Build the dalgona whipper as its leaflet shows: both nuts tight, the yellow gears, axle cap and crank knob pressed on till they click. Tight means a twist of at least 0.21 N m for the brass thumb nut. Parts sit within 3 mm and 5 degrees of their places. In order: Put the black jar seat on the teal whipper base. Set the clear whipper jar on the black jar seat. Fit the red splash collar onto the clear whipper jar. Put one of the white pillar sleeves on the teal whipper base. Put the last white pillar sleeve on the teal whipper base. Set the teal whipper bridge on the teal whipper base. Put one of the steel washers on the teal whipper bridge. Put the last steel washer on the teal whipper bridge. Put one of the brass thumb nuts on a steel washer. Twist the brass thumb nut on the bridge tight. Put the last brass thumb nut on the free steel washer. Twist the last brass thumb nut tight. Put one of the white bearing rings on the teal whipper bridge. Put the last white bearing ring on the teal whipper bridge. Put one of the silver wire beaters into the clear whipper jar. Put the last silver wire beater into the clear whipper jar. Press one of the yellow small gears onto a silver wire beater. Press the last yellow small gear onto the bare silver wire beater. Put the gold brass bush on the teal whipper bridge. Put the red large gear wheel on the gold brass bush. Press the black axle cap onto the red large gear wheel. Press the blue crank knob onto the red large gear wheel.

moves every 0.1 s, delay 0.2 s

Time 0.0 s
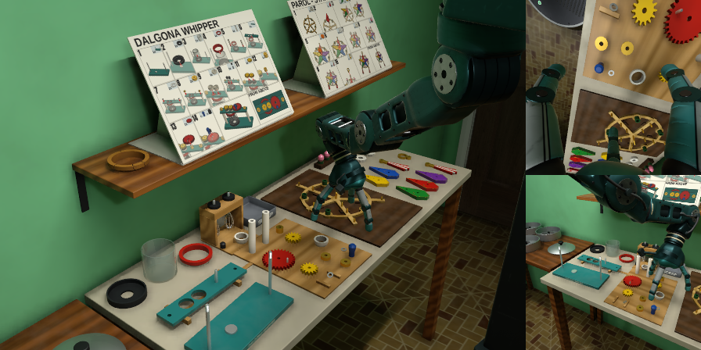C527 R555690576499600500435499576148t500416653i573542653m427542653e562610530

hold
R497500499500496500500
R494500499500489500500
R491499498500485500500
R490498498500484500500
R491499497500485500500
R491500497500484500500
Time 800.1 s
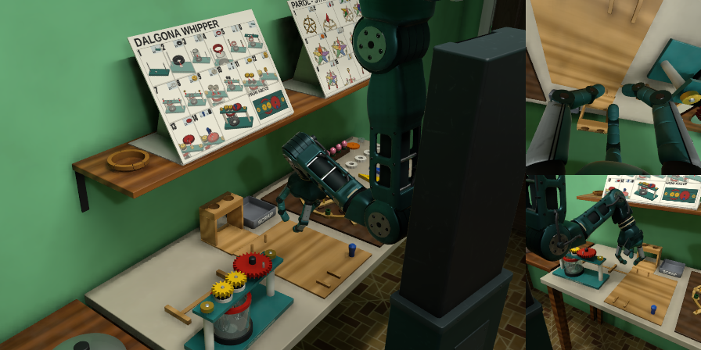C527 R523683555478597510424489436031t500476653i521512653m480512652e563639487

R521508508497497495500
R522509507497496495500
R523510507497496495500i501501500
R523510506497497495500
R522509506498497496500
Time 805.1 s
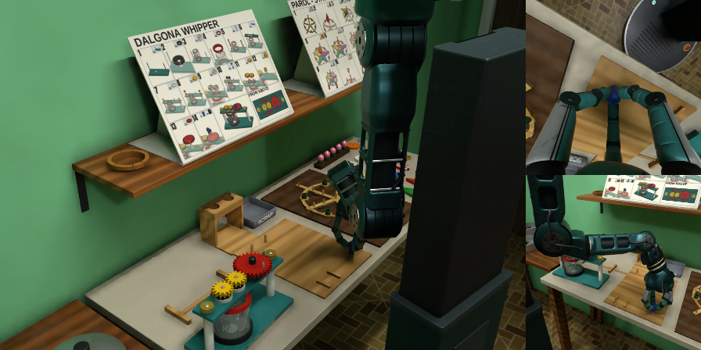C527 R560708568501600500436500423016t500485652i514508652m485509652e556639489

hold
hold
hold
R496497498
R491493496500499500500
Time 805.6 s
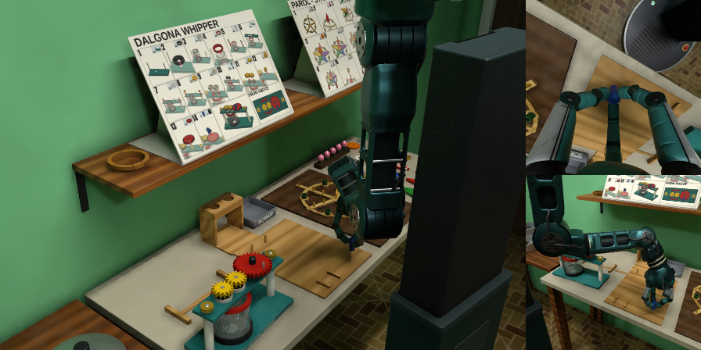C527 R560706568501600500436500423016t500485652i514508652m485509652e556639489

R486489494
R481486493500498500500
R478486492500497500500
R478487491499497500500
R479489490499497501500
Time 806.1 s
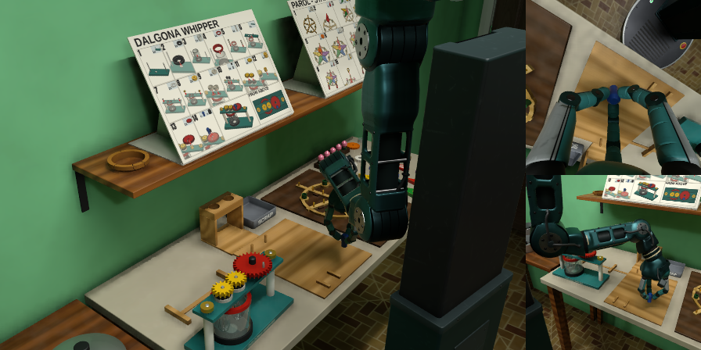C527 R552700564501600500439501421016t500485652i514508652m485509652e558639486

R480491490499496501500
R481490490500495501500
R482488490500495501500
R482488491499494500500
R481488491499494500500
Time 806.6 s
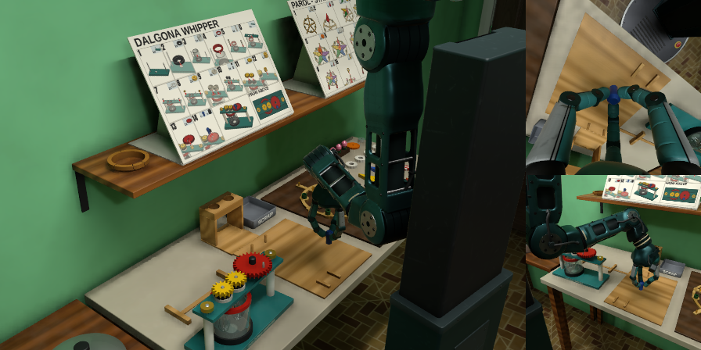C527 R542693559500600500445500417016t500485652i514508652m485509652e561639485

R479488490499493501500
R479489489499493501500
R481489488500493500500
R482489488500493500500
R483489488499492501500
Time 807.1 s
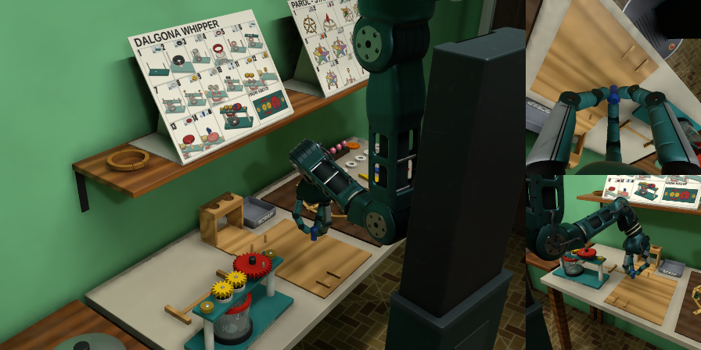C527 R531687553501600499456500410016t500485652i514508652m485509652e564639486

R483488488499491501500
R483487486499491501500
R483486485499491501500i488494494m513492493
R484486484499490500500
R484487484499490500500
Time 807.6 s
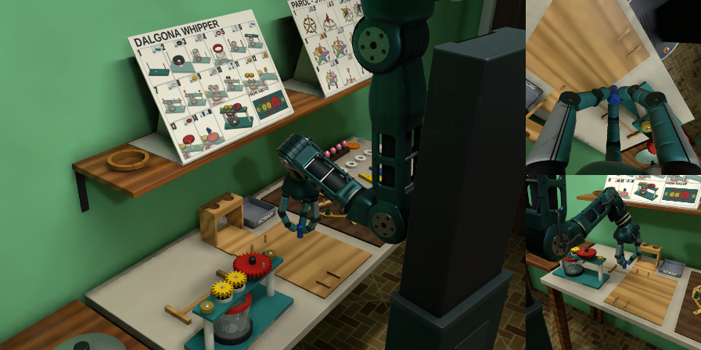C527 R522680546500600499471499404016t500485652i514508652m485509652e566639488

R486488484499490501500
R487489484499490501500
R487489483499490500500
R486489482500489500500
R488491481500489501500
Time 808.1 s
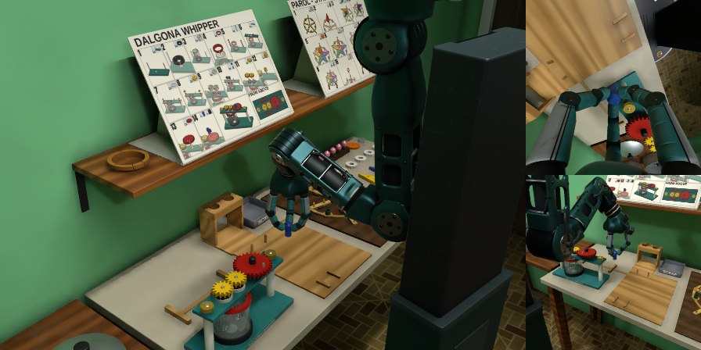C527 R514674537500600498490498401016t500485652i514508652m485509652e566639491

R490491479499489501500
R491492478499489500500
R491493477499489500500
R491494477499489500500
R491494477499488501500
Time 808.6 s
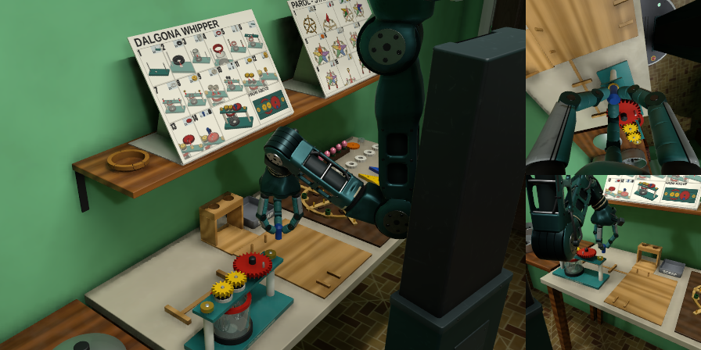C527 R508669525500600498511498401016t500485652i514508652m485509652e568639493

R491496476499489501500
R492498476499489500500m512491493
R492500478499490500500m512491493
R492502481499492501500m512491493
R492503486499494501500m512491493
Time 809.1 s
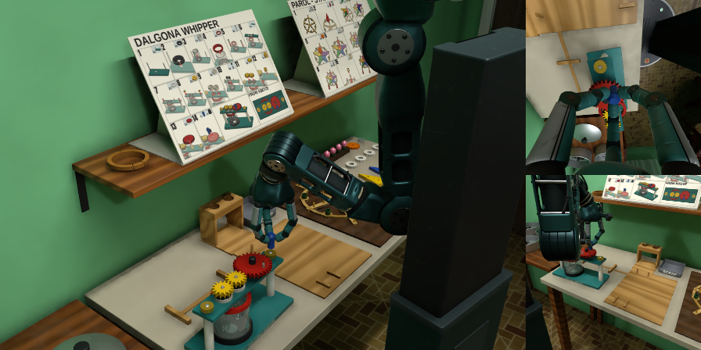C527 R504667512500600498531498405016t500485652i514508652m485509652e568639496

R493503490499495500500m512491493
R495503493499496500500m512491492
R496503495m512491492
R498502497500499501500i488494494m512491493
R499500499i488494494m512491493
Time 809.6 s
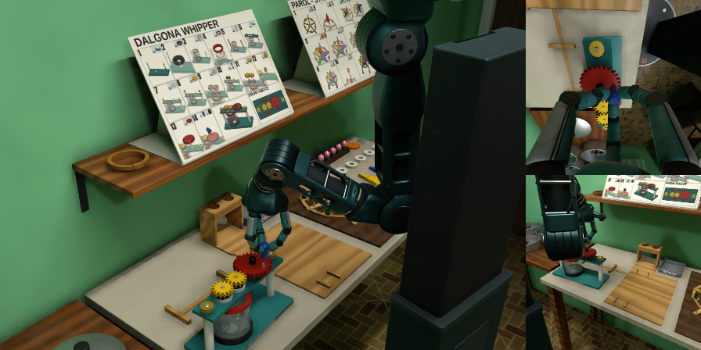C527 R500669507500600497539497408016t500485652i514508652m485508651e567639497

Rm512491493
Rm512491493
Rm512491493
R500502500500500499500m512491493
R500503500501500499500m512491493
R499504499501500499500m512491493
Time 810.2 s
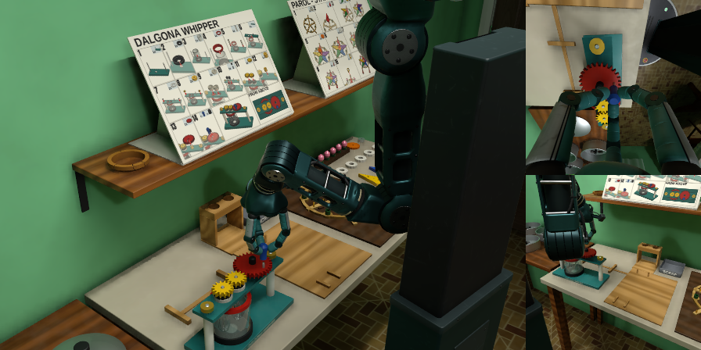C527 R500669507500600497540497408016t500485652i514508652m485508651e567639498

R499504499501500499500m512491493
R500503500m512491493
Rm512491493
Rm512491493
Rm512491493
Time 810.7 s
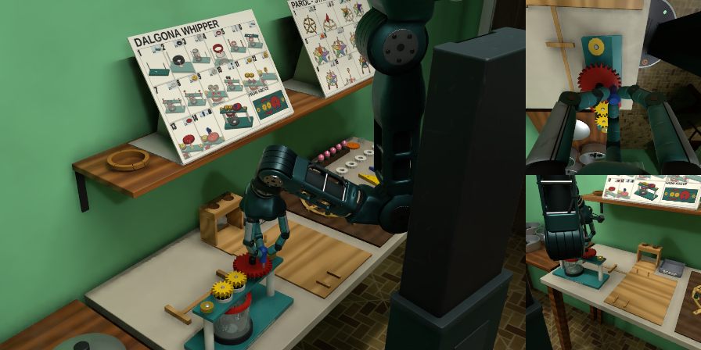C527 R500671506501600498539498408016t500485652i514508652m485508651e567639498

Rm512491493
Rm512491493
R500501500m512491493
Rm512491493
R500501500m512491493
Rm511491493
R500501500t500509495m511491493
Rm511491493
R500501500m512491493
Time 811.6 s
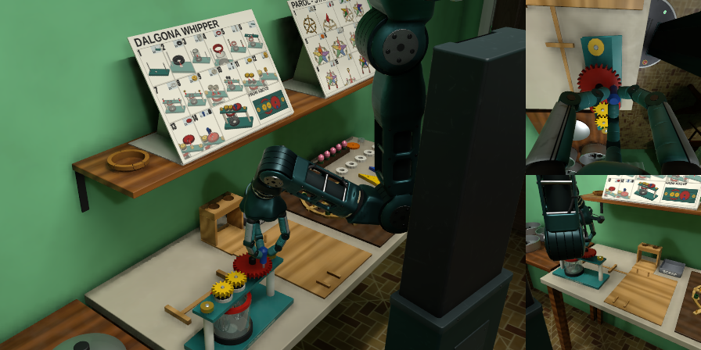C527 R500671506501600498539498408016t500485652i514508652m485508651e567639498

R500501500m512491493
R500501500m512491493
R500502500m511491493
Rm511491493
R500501500m511491494
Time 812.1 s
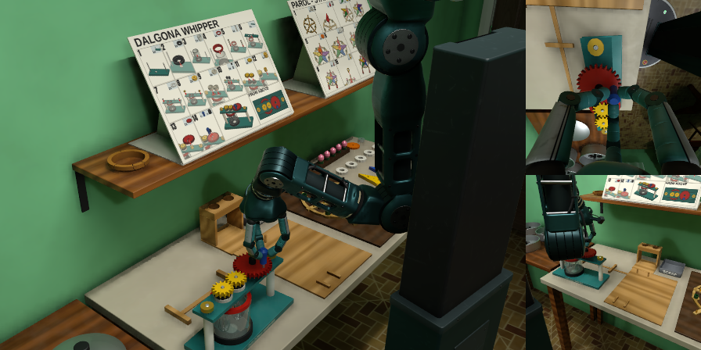C527 R500672506501600498539498408016t500485651i514508652m485509651e568639498

R500501501m511491494
R499502501m512491494
R499502500m512491493
Ri488494494m512491493
R500501499i488494494m512491493
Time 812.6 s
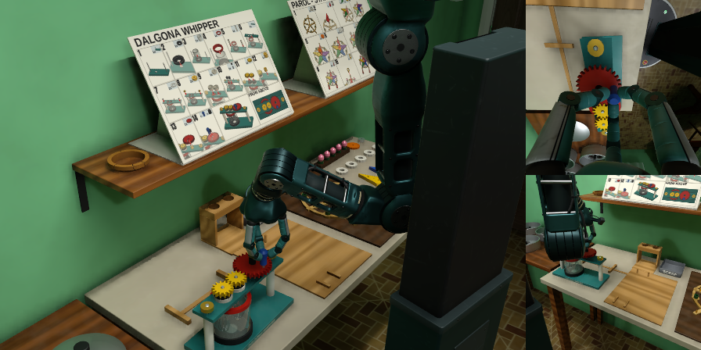C527 R500673507501600498539498408016t500485651i514508652m485509652e568639498

R500502499i488494494m512491493
Ri488494494m512491493
R500501500i488494494m512491493
R500501500i488494494m512491493
R500502500i488494494m512491493
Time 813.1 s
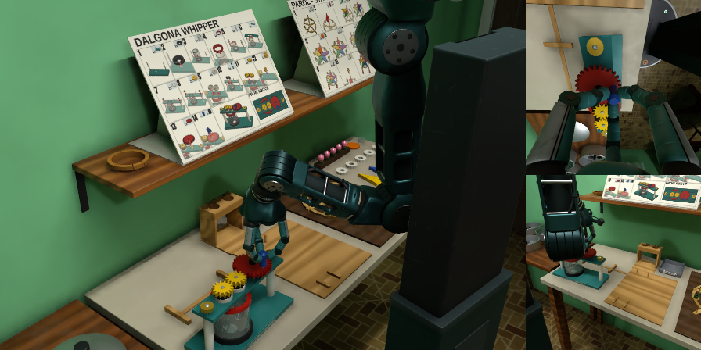C527 R500674506501600498539498408016t500485651i514508652m485509652e568639498

Ri488494494m512491493
R500501499i488494494m512491493
R500501499i488494494m512491493
R500501500i488494494m512491493
Ri488494494m512491493
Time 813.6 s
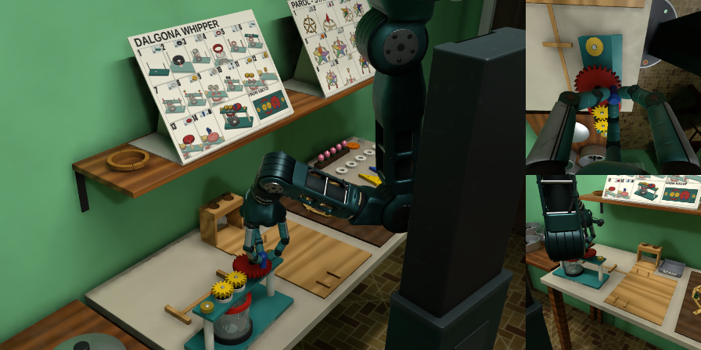C527 R500674506501600498539498408016t500485651i514508652m485509652e568639498

Ri488494494m512491493
R500501500i488494494m512491493
Ri488494494m512491493
R500501500i488494494m512491493
Ri488494494m512491493
Ri488494494m512491493
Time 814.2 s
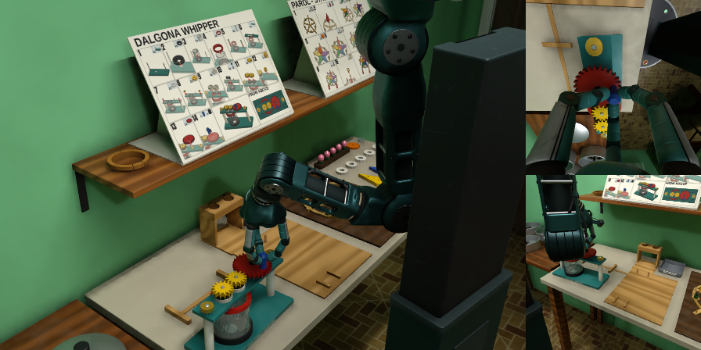C527 R500675506501600498539498408016t500485651i514508652m485509652e568639498

Ri488494494m512491493
Ri488494494m512491493
Rt499511495i485492492m514489491
Rt499517491i477488486m522485485
Rt499519489i476487484m524484483
R499501500i476487484m524484483
R500501501i476487484m524484483
R500501501t499518490i476487484m524484483
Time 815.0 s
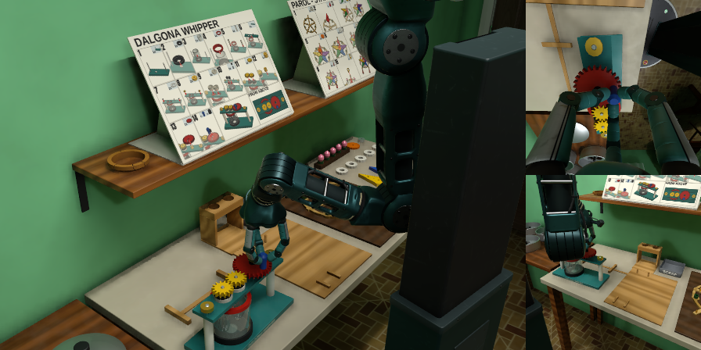C527 R500675506501600498539498408014t500486651i514508652m486508651e568639498

R500502500t499518490i476487484m524484483
Rt499518490i476487484m524484483
R499502500t499518490i476487484m524484483
Rt499518490i476487484m524484483
R499502500t499518490i476487484m524484483
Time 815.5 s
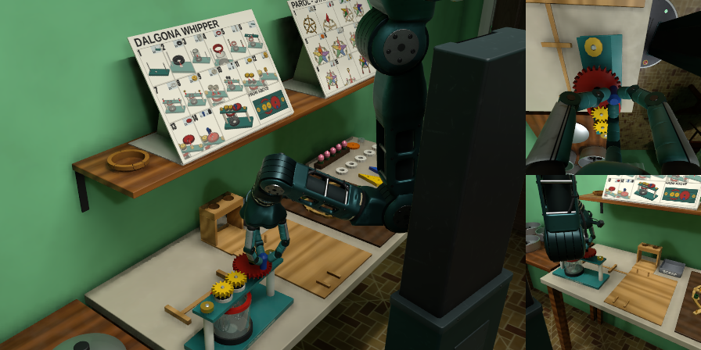C527 R500675506501600498539498408014t500486651i514508652m486508651e569639498

Rt499518490i476487484m524484483
Rt499518490i476487484m524484483
Rt499518490i476487484m524484483
Rt499518490i476487484m524484483
R500503500t499518490i476487484m524484483
R499503500t499518490i476488484m524484483
R499503501t499517490i476488484m524484483
R499504501t499517490i476488484m524484483
Rt499517490i476488484m524484483
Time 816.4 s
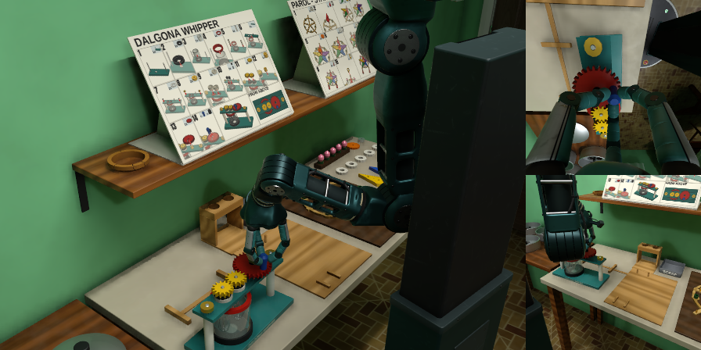C527 R500675506501600498539498408014t500486651i514508652m486508651e569639498

Ri475488484m524484483
R498504501t499517491i475488484m524484483
Rt499517491i475488484m524484483
Rt499517491i475488484m524484483
Rt499517491i475488484m524484483
Rt499517491i475488484m524484483
Rt499517491i475488484m524484483
Rt499516491i477489485m522485485
R499503501t499514493i479490488m520486487
R499502501t499512494i480491489m519487489
Rt499512494i481492490m517488489
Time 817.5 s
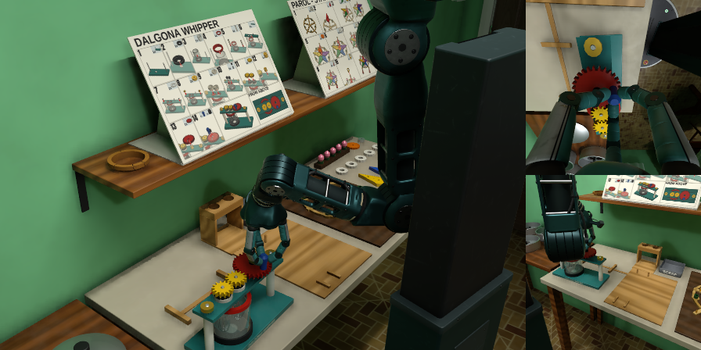C527 R500676506501600498539498408014t500486650i514508652m486508651e569639498

R499501501t499511494i482492490m517489490
R499501500t499511495i483493491m516489490
R498501500t499510495i483493491m516489491
Rt499510495i484493491m515489491
Rt499510495i484494491m515490491
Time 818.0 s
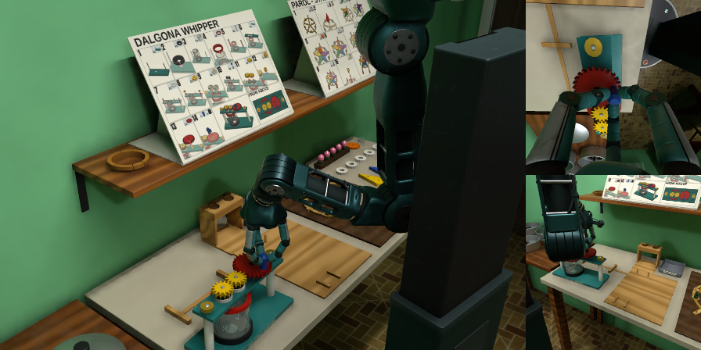C527 R500675506501600498539498408015t500486651i514508652m485508651e569639498

Rt499510495i484494492m515490491
Rt499510495i484494492m515490491
Rt499510495i484494492m515490491
Rt499510495i484494492m515490491
Rt499510495i484494492m515490491
Rt499510495i484494492m515490491
Rt499510495i484494492m515490491
R499501500t499510495i484494492m515490491
Rt499510495i484494492m515490491
R499500500t499510495i484494492m515490491
Rt499510495i484494492m515490491
Rt499510495i484494492m515490491
Rt499510495i484494492m515490491
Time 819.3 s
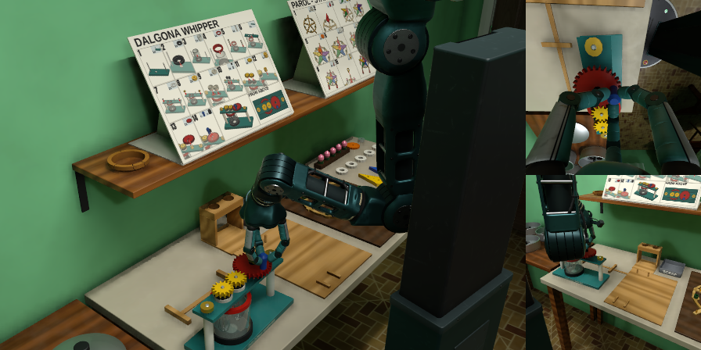C527 R500675506501600498539498408015t500486651i514508652m485508651e568639498

Rt499510495i484494492m515490491
Rt499510495i484494492m515490491
Rt499510495i484494492m515490491
Rt499510495i484494492m515490491
Rt499510495i484494492m515490491
Rt499510495i484494492m515490491
Rt499510496i484494492m515490491
Rt499510496i484494492m515490491
Rt499510495i484494492m515490491
Rt499510495i484494492m515490491
Rt499510495i484494492m515490491
Rt499510495i484494492m515490491
Rt499510495i484494492m515490491
R499500500t499510495i484494492m515490491
Rt499510495i484494492m515490491
Rt499510495i484494492m515490491
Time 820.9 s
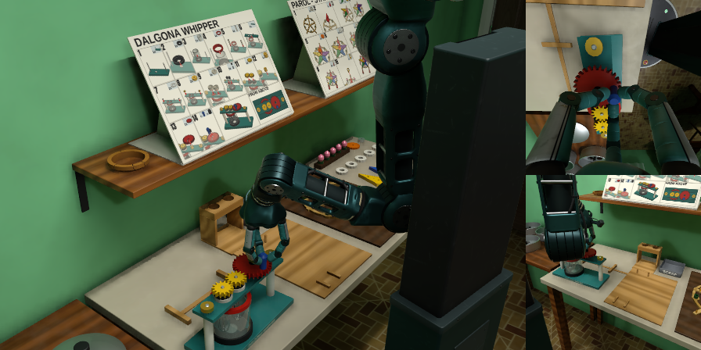C527 R500675506501600498539498408015t500486651i514508652m485508651e568639498

R500499499t499510495i484494492m515490491
Rt499510495i484494492m515490491
Rt499510495i484494492m515490491
Rt499510495i484495492m515490491
R500499500t499510495i484495492m515490491
Rt499510495i484495492m515490491
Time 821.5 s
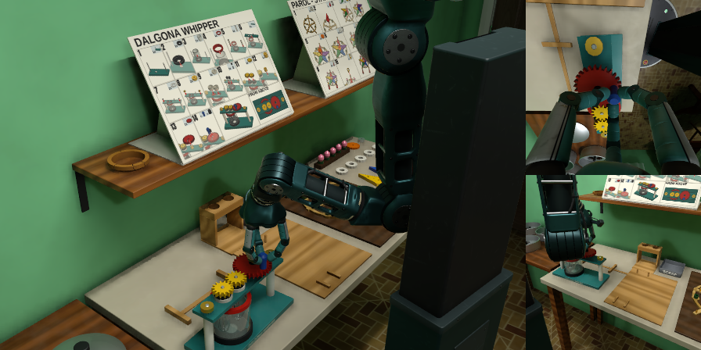C527 R500675506501600498539498408015t500485651i514508652m485508651e568639498

R500499499t499510495i484495492m515490491
R500499499t499510495i484495492m515490491
Rt499510495i484495492m516490491
Rt499510495i484495492m516490491
Rt499510495i484495492m516490491
Rt499510495i484495493m516490491
Rt499510495i484495492m516490490
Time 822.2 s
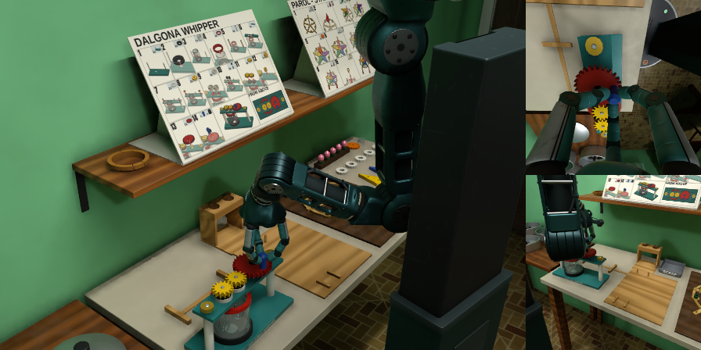C527 R500675506501600498539498408015t500485651i514508652m485508652e568639498

Rt499510495i484495492m516490490
Rt499510495i484495492m516490490
Rt499510495i484495492m516490490
Rt499510495i484495492m516490490
Rt499510495i484495492m516490490
Rt499510495i484495492m516490490
R501500499t499508496i488496494m512492493
Rt500503499i496499498m504497498
R500500500t500499500i501500500m499500500
R500500500t500499500
Rt500498500i501501500m499501500
Rt500498500i502501500m498501500
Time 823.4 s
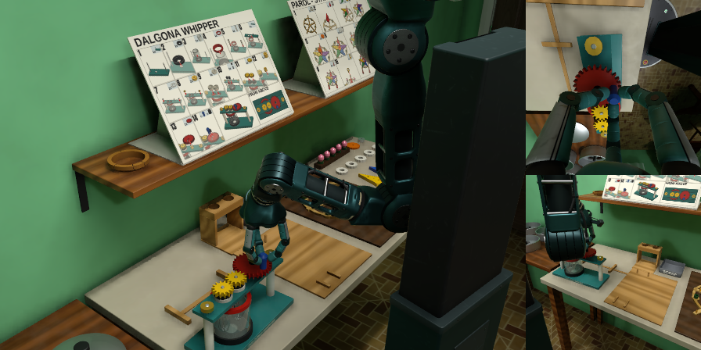C527 R500675506501600498539498408018t500484652i515509652m484509652e568639498

Rt500495500i504503500m496502500
Rt500495500
Rt500496500i503502500
hold
Rt500499500
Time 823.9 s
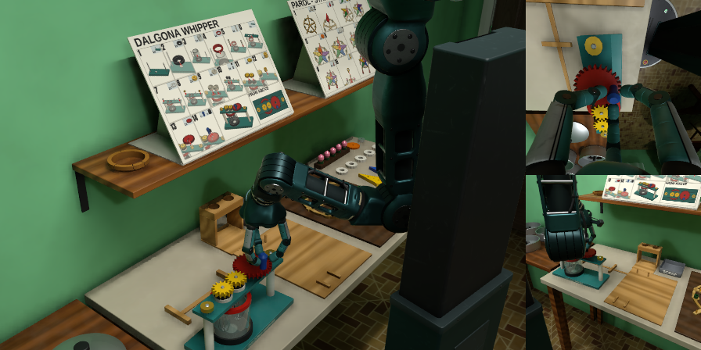C527 R500675506501600498539498408028t500478652i519511652m480511652e568639498

R500497500
R500493500
R501490500
R501488501
R501488502
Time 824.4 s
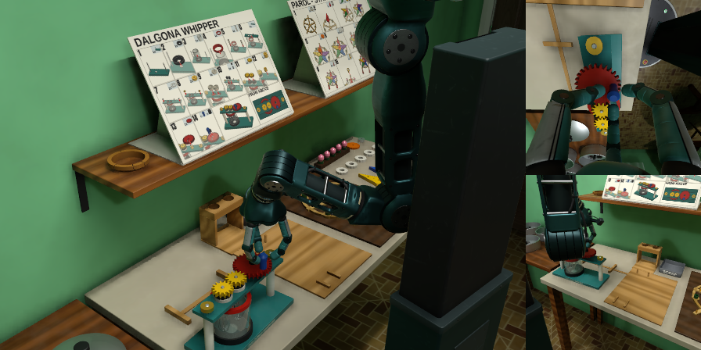C527 R500672506501600498539498408030t500477652i520512652m480512652e568639498

R501490503
R500492504500501500500
R500493505
R500496504501501500500
hold
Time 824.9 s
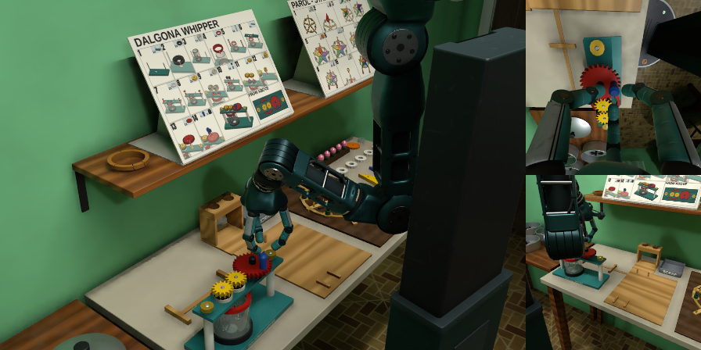C527 R501667507501600498539498408030t500477652i520512652m480512652e566639497

hold
R500500500
R500499501
R501497505499501499500
R502495509499503499500t500496500i503502500m497502500
R503494512500504499500t500492500i507504500m493504500
R504494513500504500500t500497500i503502500m497502500
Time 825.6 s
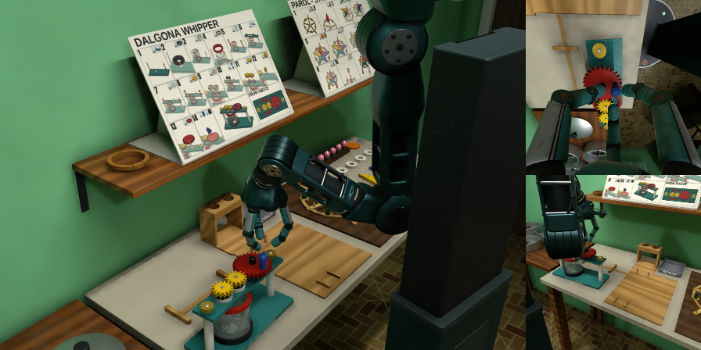C527 R501666509502600498537498407031t500477652i520512652m480512652e564639497

R504495515500504500500t500494500i505503500m495503500
R505496517501504500500t500497500
R505497518501505500500t500491500i507504500m492504500
R506497519500505500500t500497500i503502500m497502500
R506498520500505500500t500494500i506503500m494503500
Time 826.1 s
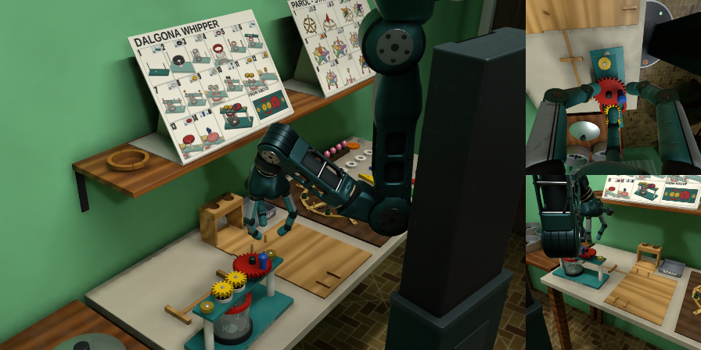C527 R503663517502600498530498404047t500468652i527516652m473516652e564639495

R507499520501505500500t500497500i503502500m497502500
R508500521501506500500t500492500i507504500m493504500
R509501522501506500500t500497500i503502500m498501500
R509502521501506500500t500494500i506504500m494503500
R509502520501505500500t500498500i503502500m497502500
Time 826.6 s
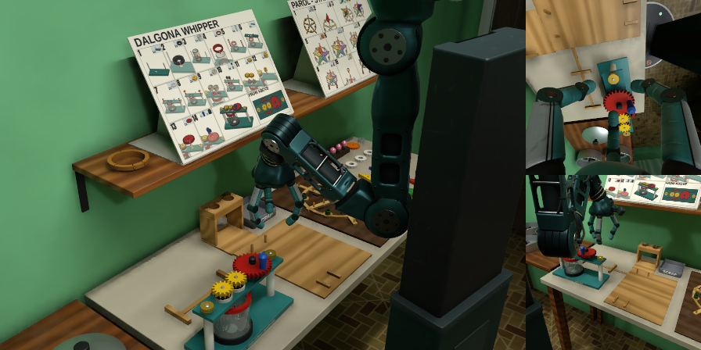C527 R507663529501600498519498402065t500459652i535520652m465520652e563639494

R511502521501506500500t500493500i507504500m493504500
R512503523501506500500t500497500i502501500m498501500
R512503523500506499500t500493500i506503500m494503500
R512503522501506499500t500490500i509505500m491505500
R512503521501505500500t500485500i513508500m486508500
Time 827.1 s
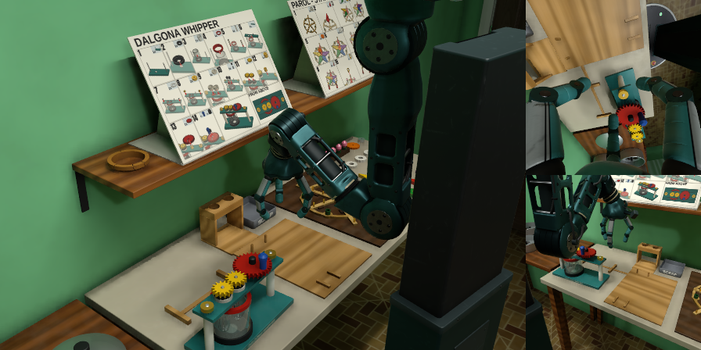C527 R512664540501600498509498400078t500452652i541524652m459524652e561639493

R511504519501505500500t500483500i515509500m485509500
R507502512t500483500i516509500m484509500
Rt500485501i516509500m484509500
R500500500t500486501i514508500m486508500
Ri509505499
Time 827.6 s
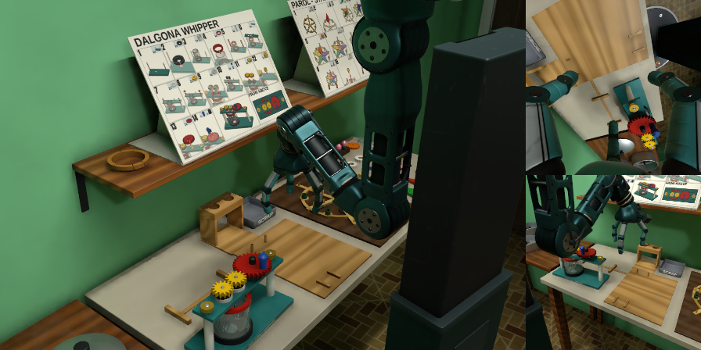C527 R517665550501600499501499400126t500429652i562536653m439535653e559640493

Rt500493499
Rt500497499
hold
hold
hold
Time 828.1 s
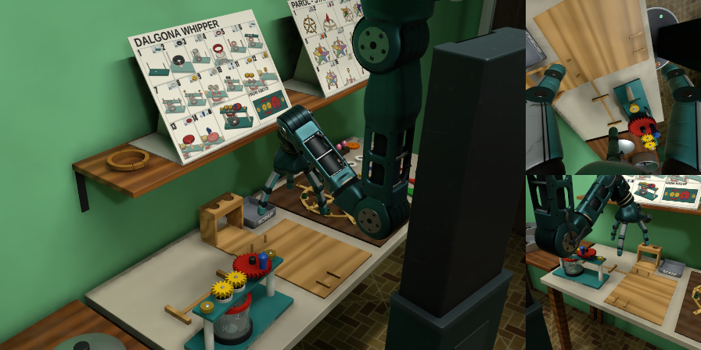C527 R517665549501600499501499400148t500415652i573542652m427542653e559640493

hold
Rt500501500
hold
hold
hold
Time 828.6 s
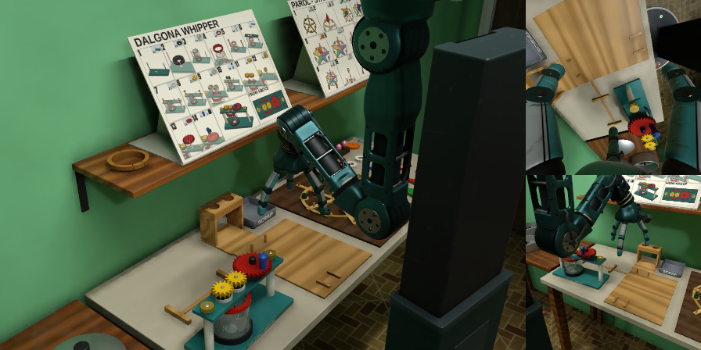C527 R517665549501600499501499400148t500416652i573542652m427542653e559640493

hold
hold
hold
hold
hold
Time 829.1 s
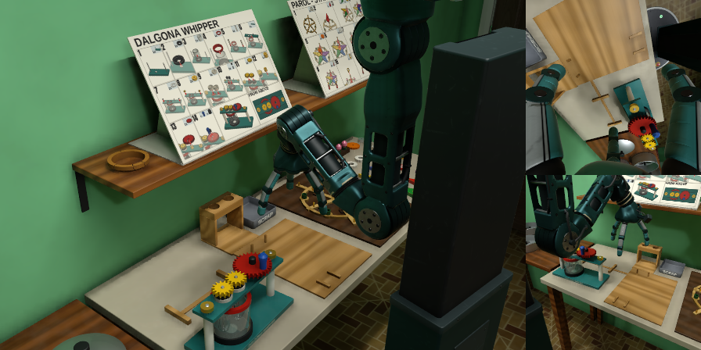C527 R517665549501600499501499400148t500416652i573542652m427542653e559640493

done
